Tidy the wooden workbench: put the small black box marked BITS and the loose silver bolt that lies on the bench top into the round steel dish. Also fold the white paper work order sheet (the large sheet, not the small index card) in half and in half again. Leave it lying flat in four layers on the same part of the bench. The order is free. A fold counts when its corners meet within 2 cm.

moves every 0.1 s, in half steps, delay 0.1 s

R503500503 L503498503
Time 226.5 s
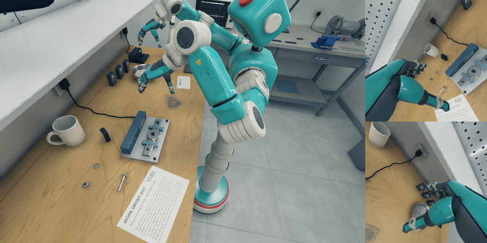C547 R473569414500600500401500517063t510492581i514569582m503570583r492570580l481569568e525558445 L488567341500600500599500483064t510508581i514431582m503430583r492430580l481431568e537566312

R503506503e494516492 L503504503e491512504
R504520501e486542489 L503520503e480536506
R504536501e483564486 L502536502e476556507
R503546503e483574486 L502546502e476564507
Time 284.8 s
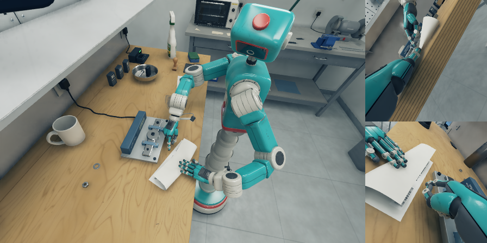C547 R500639351522595478437497422000t522552562i519572581m504526542r493525539l486525536e522606423 L520651323466591522577541451019t537431549i518406564m503399568r489404564l474419556e589630332

R526512492 Li500499499
R517520496 Li500499498
R507516500
hold
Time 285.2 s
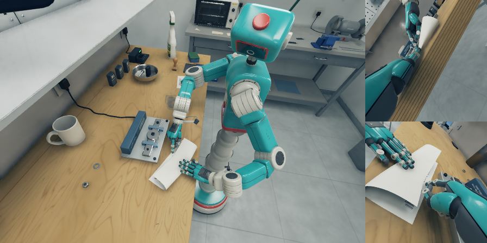C547 R504642349522595478437497422000t522552562i520573580m504526542r493525539l486525536e522608423 L520651323466591522577541451020t537431549i518405564m503399568r489404564l474419556e589630332

Ri499499500 L499498503i500499499
L495498503
L492498506
Ri498498501 L493498507i500499499
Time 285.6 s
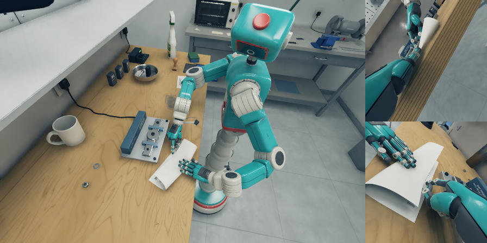C547 R504642349522595477437496422000t522552562i520574579m504526542r493525539l486525536e522608423 L519651323466591522577541451020t537431549i518405564m503399568r489404564l474419556e588631331

L496498508
hold
Ri498498501
L503500501
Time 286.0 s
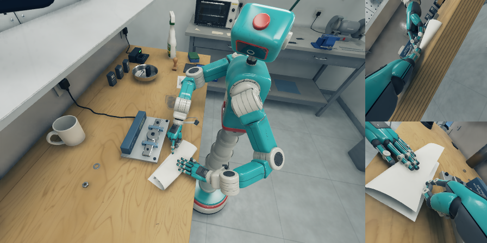C547 R504642349522595477437496422000t522552562i520574580m504526542r493525539l486525536e522608423 L518650324466591522577541451020t537431549i518404563m503399568r489404564l474419556e587631331

Ri498497501
hold
Ri497497501
R502498503
R501492504
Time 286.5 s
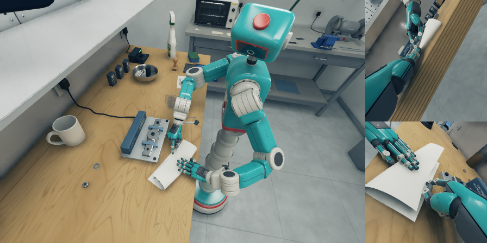C547 R504642349522595477437496422000t522552562i519573580m504526542r493525539l486525536e522608423 L518651324466591522577541451020t537431549i518404563m503399568r489404564l474419556e587631331

R498490504
R499494506
R501500504i502501500
R502508503
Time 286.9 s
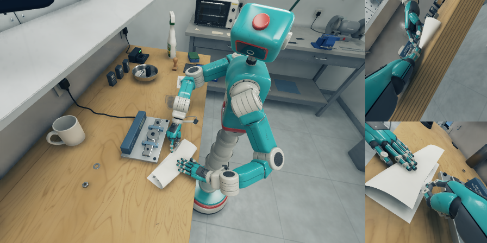C547 R503641350522595478437497422000t522552562i517571581m504526542r493525539l486525536e522608423 L518651324466591522577541451020t537431549i518404563m503399568r489404564l474419556e588631331

R502510503
Ri501501500 L501502502
L499502503
Ri499499500 L498500504
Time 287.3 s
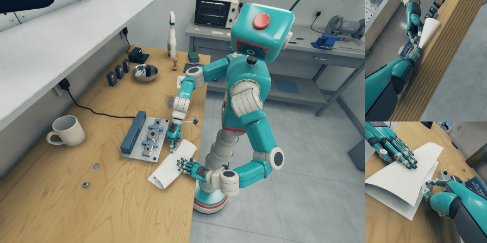C547 R503642350522595477437496422000t522552562i520574580m504526542r493525539l486525536e522608423 L518651324466591522577541451020t537431549i518404563m503399568r489404564l474419556e588631331

Ri499500500 L496500505
Ri498499500 L495500506
Ri498497501 L496498505m499500500
hold
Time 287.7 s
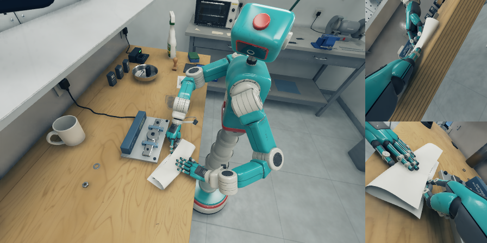C547 R503642350522595477437496422000t522552562i520575579m504526542r493525539l486525536e522609423 L517651325466591522577541451020t537431549i518404563m503399567r489404564l474419556e587631331

hold
hold
L506500501
Ri498496502 L507500500
L508500497t499500500
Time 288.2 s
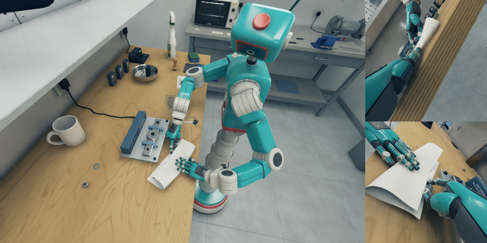C547 R503642350522595477437496422000t522552562i520575579m504526542r493525539l486525536e522609423 L517651325466591522577541451020t537431549i517404563m502399567r489404564l474419556e587631331

Ri498495502 L509498496
R504502502i497494502
hold
Ri497494502
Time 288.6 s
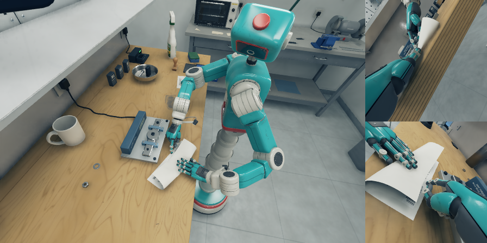C547 R503642349522595477437496422000t522552562i519574579m504526542r493525539l486525536e522609423 L518651324466591522577541451020t536431549i517404563m502399567r489404564l474419556e588631331

Lt501500500
Ri497493502
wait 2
Ri498493503 L501496502
Ri498494503 L499496503
Ri498493503 L496498505
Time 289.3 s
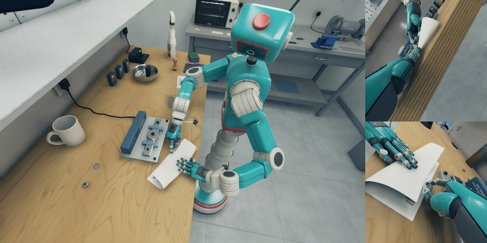C547 R503642349522595477437496422000t522552562i519573580m504526542r493525539l486525536e522609423 L518650324466591522577541451020t537432549i517404563m502399567r489404564l474419556e587631331

L495498506
L495498506
Ri498492502 L496498505
Ri498493502 L496500505
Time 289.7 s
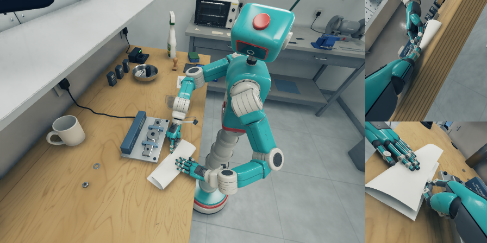C547 R503642349522595477437496422000t522552562i519573580m504526542r493525539l486525536e522609423 L516650325466591522577541451020t537431549i517404563m502399567r489404564l474419556e587631331

Lt499500501
Ri498493502
L504498502
hold
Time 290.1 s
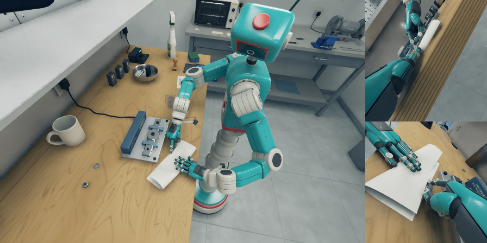C547 R503642349522595477437496422000t522552562i519573580m504526542r493525539l486525536e522609423 L516650325466591522577541451020t537431549i517404563m502399567r489404564l474419556e586631331

Ri497492503 Lt499500500
hold
hold
L501502502
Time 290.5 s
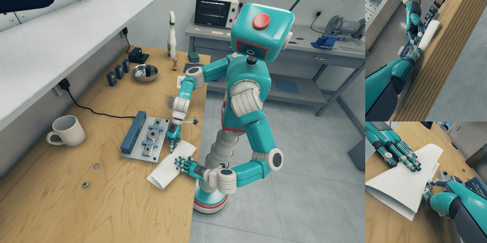C547 R503642349522595477437496422000t522552562i519573580m504526542r493525539l486525536e522609423 L516650325466591522577541451020t536431549i517404563m502399567r489404564l474419556e587631331

R502500503 L501504502
R501492504
R497488499501504502500i498493502 L505500504
R493492486495516506500 L510498510e508494502
